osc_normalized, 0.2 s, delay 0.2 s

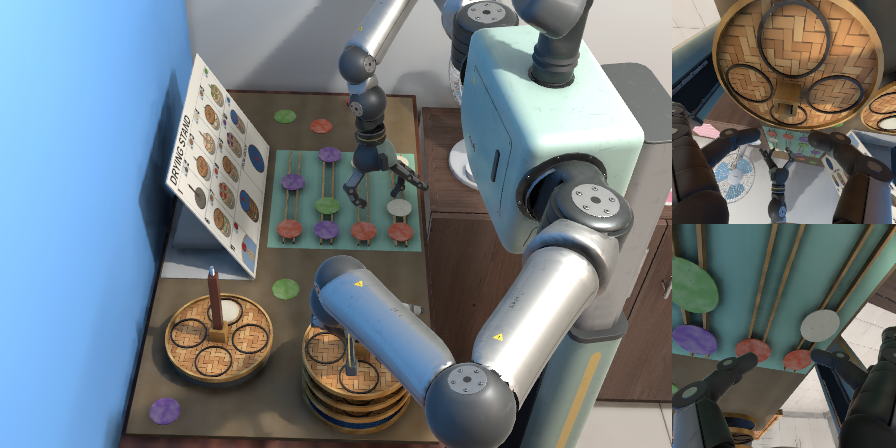R 218 -321 68, -11 21 -97, -97 -25 6, 57, tips 0 -38 135, 23 102 129, 0 36 137, -23 100 131. L 345 102 186, -26 -45 -86, 95 -26 -15, 49, tips 0 35 130, 23 -103 129, 0 -32 132, -23 -103 129. Camera 559 983 1332, -13 -69 -71, -99 16 2

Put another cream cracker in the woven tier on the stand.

[-0.089, -0.025, -0.064, -0.030, -0.028, 0.000, 0.10, 0.000, 0.000, 0.000, 0.000, 0.000, 0.000, 0.000, 0.000, 0.000, 0.000, 0.000, 0.000, 0.000, 0.000, 0.000, 0.000, 0.000, 0.000, 0.21, 0.000, 0.000, 0.000, 0.000, 0.000, 0.000, 0.000, 0.000, 0.000, 0.000, 0.000, 0.000]
